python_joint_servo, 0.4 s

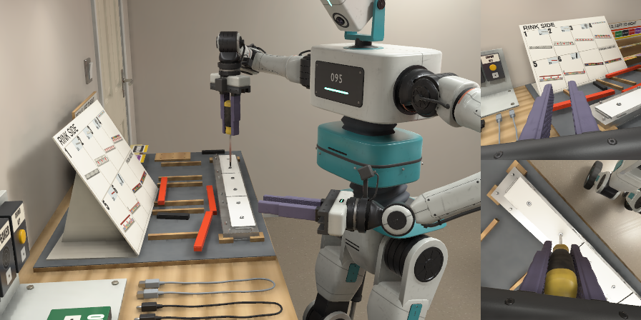R joints 91 81 -70 135 -75 105 -141, 295 -319 156, 0 0 -100, -28 96 0, 29. L joints -2 82 -34 119 -135 -27 17, 465 213 130, 69 -72 0, -72 -69 0, 24. Torso joints 400. Base. Camera 972 1128 531, -42 -86 -28, -90 44 -1
right.servo_j([1.594, 1.421, -1.220, 2.348, -1.301, 1.832, -2.458])
right.gripper.move(0.029)
left.servo_j([-0.030, 1.435, -0.591, 2.081, -2.356, -0.471, 0.291])
left.gripper.move(0.024)
torso.move(0.400)
base.move(0.000, 0.000, 0.000)

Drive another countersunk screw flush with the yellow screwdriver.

right.servo_j([1.564, 1.425, -1.212, 2.352, -1.316, 1.820, -2.353])
right.gripper.move(0.019)
left.servo_j([-0.029, 1.434, -0.591, 2.082, -2.357, -0.469, 0.292])
